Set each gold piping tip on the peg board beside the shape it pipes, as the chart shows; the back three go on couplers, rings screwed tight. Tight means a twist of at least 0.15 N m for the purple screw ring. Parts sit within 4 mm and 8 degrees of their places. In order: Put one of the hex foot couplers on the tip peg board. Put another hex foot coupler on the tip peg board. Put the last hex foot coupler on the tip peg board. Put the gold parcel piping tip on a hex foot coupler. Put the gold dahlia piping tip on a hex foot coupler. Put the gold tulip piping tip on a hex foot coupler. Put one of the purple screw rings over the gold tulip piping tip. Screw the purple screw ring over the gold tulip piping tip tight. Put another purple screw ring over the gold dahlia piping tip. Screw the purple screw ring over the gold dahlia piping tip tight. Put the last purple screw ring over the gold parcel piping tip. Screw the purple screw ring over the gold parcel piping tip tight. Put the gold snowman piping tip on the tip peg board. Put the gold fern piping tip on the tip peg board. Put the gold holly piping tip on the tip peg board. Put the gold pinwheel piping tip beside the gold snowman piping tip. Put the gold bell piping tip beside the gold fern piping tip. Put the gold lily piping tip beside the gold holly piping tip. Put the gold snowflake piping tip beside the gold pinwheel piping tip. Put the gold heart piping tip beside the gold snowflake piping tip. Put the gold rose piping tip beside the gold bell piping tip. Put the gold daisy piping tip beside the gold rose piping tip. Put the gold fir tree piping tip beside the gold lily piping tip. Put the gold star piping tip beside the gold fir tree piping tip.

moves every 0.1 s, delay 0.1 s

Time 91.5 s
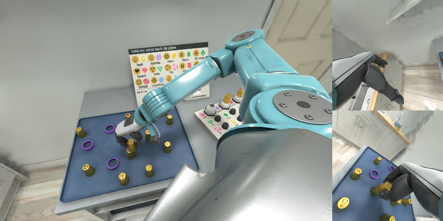C546 R470619326500600500401500511023t515526624i521565625m504564625e555546352 L373494259500600500579500438096t515512623i521394624m504394625e398502199 E448546

R538497533500514500500
R538497533500514500500
R538497532500514500500
R539497531500514499500
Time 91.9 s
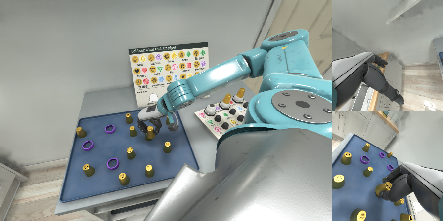C546 R486618340500600500405500532023t515526624i521565625m504564625e575543344 L373494259500600500579500438096t515512623i521394624m504394625e398502199 E448546

R540498530500514499500e535496473
R541499530500514500500
R541500530501514500500e528498473
R541499529501514499500
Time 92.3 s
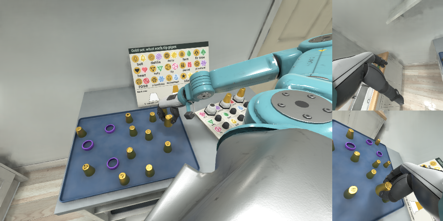C546 R504616353500600500414500551023t515526624i521565625m504564625e590540332 L373493259500600500579500438096t515512623i521394624m504394625e399502199 E448546

R541498528500514500500
R543498528500514500500
R544498528500514499500e516495477
R544498527500514499500
